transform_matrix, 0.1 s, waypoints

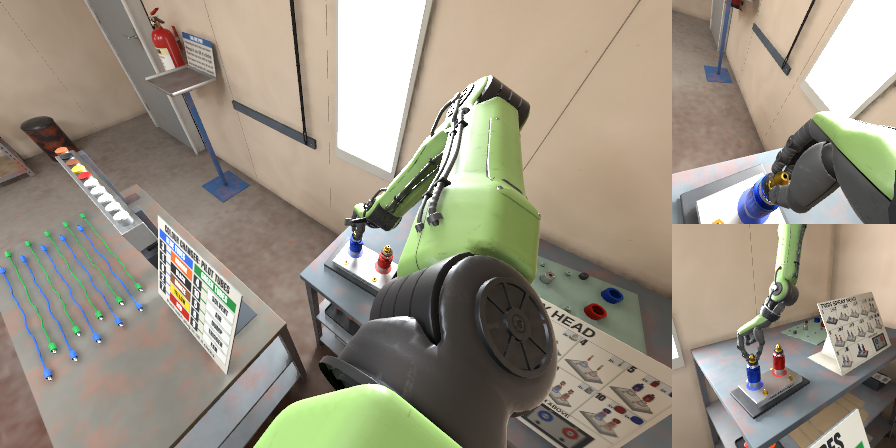R 363 -513 987, 8 9 -99, 68 -74 -1, 14, tips 15 29 125, 24 57 126, 6 59 126, -11 43 56. Base. Head -52 50. Camera 98 -61 1641, 39 -51 -77, -79 -61 0
matrix: 0.733 0.676 0.082 0.363 0.670 -0.737 0.089 -0.513 0.121 -0.010 -0.993 0.987; gripper: 0.014; thumb: 0.015 0.029 0.125; index: 0.024 0.057 0.126; middle: 0.006 0.059 0.126; ring: -0.011 0.043 0.056
base: 0.000 0.000 0.000
head: -0.909 0.873

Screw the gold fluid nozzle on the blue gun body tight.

matrix: 0.731 0.678 0.080 0.363 0.672 -0.735 0.090 -0.511 0.119 -0.012 -0.993 0.986; gripper: 0.024; thumb: 0.014 0.024 0.124; index: 0.024 0.065 0.126; middle: 0.006 0.066 0.126; ring: -0.010 0.043 0.056
base: 0.000 0.000 -0.001
head: -0.904 0.876
